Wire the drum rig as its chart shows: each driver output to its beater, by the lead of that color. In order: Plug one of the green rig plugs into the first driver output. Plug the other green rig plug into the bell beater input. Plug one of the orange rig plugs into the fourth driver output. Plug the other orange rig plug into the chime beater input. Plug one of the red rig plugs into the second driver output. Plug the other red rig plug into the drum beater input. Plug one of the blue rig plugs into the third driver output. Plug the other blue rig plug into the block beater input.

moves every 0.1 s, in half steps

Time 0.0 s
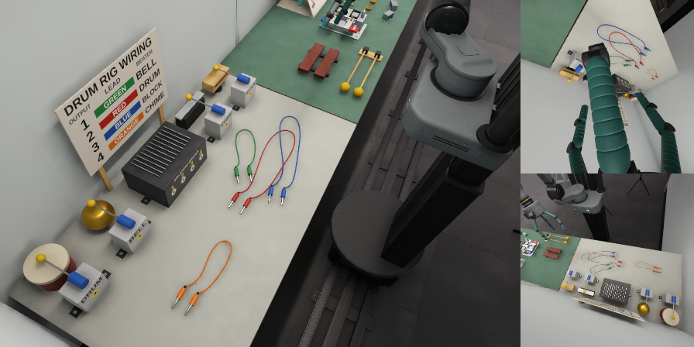C554 R552653494464591479579518441128e631567487

hold
B500504500
B500515500
B500529500
B499542500
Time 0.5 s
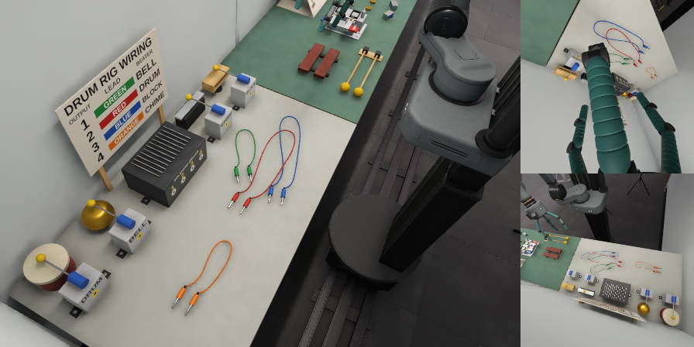C554 R549653488464591479579517441128e628567482

B499552500
B500559500
B499562500
B499560500
B500555500
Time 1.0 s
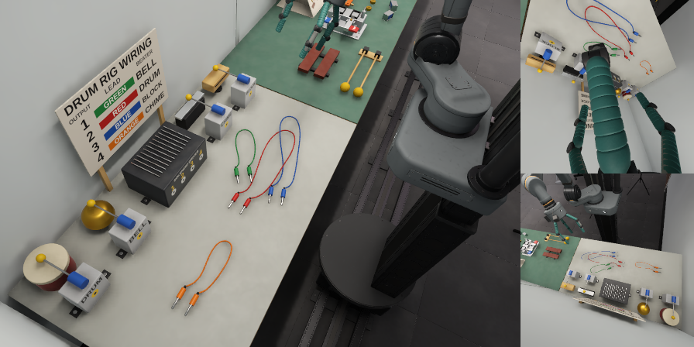C554 R533653459464591479579518441128e613567455

B499546501
B499535501
B500521500
hold
hold
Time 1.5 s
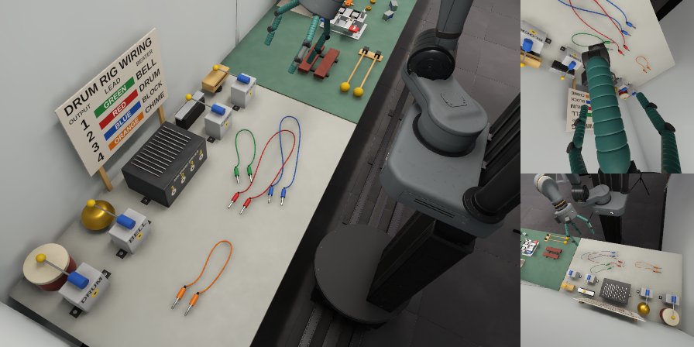C554 R527653447464591480579518441128e605567441

hold
hold
hold
hold
hold
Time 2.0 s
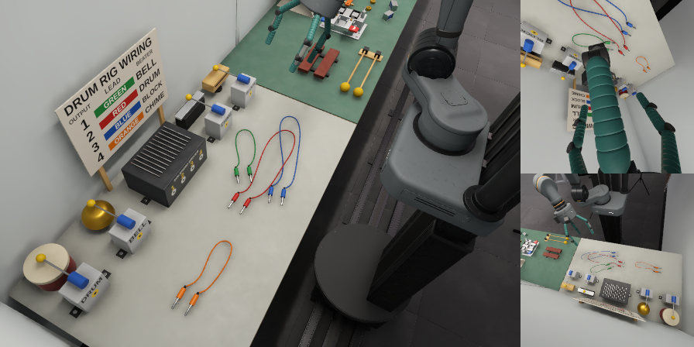C554 R527653448464591479579518441128e606567441

hold
R500502500
R497506498501496498500
R495516496504490498500
R491526496505482496500
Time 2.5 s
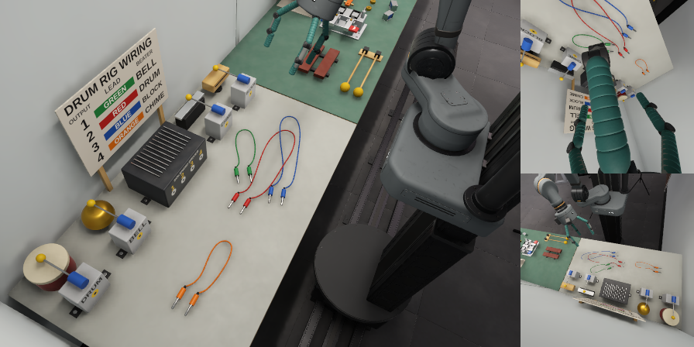C554 R527656447466592479582518446128e604567441

R490538493506476495500
R487548490508470493500e445506504
R488556486508464493500e434508501
R486566485510456493500e426512503
R489578492514450491500e415518504
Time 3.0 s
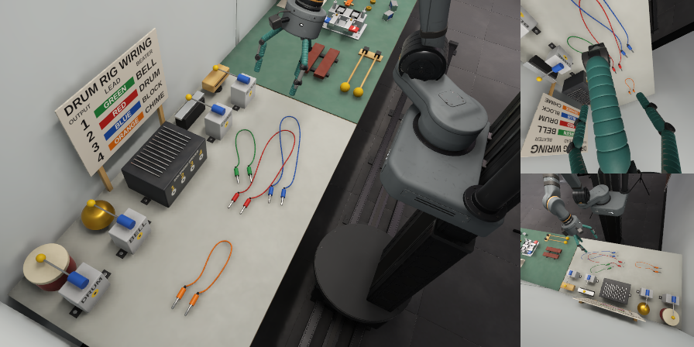C554 R524671444480595477596515478128e588570443

R488590513522448491500e408522504
R478592556534456495500e412526505
R465572601543474502500
R451542630548490513500
R437516640548498523500
